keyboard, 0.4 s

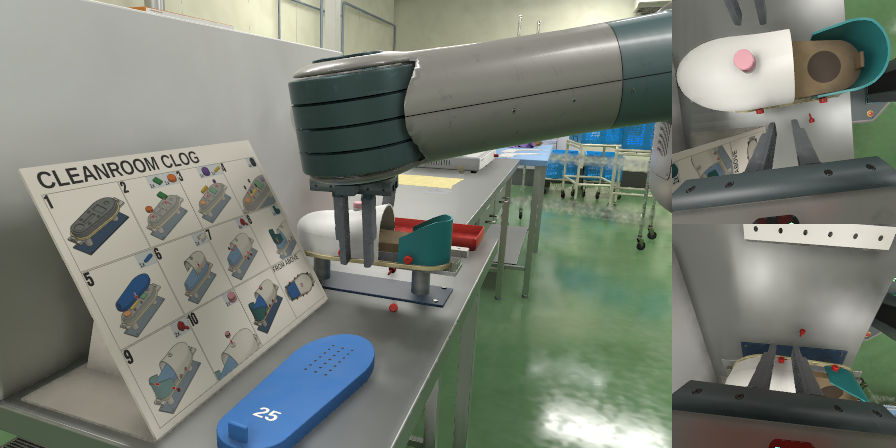R 79 239 1027, -13 96 -23, 89 1 -46, 28. L 38 254 839, 7 98 18, 94 0 -35, 28. Base. Camera 339, 0 23 97, 100 -1 0

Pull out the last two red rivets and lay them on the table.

R> a4 r2 s5 k1 L> a19 r9 w16 i4 q1 l1
